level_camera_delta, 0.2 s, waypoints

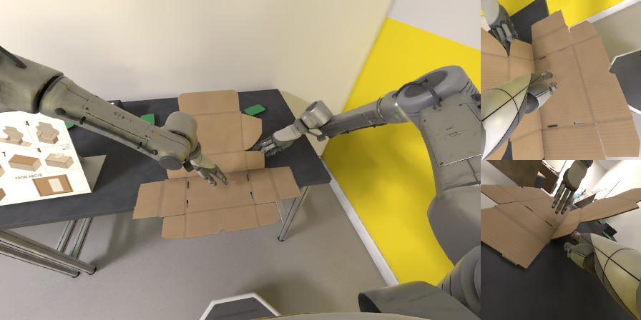R 156 596 552, -11 99 -2, -98 -11 -16, 40, tips 30 104 101, 28 155 104, 5 165 110, -19 153 110. L -149 538 355, -43 87 -24, -76 -49 -43, 40, tips 30 -105 101, 29 -155 104, 5 -166 110, -19 -156 106. Base. Camera 1450, 0 75 67, 100 0 0

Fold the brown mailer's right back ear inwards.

R500500500500500500501t500500500i500500500m500500500r499503495 L494516500499501500501t500500500i500500500m500501500r500501501 B500500500
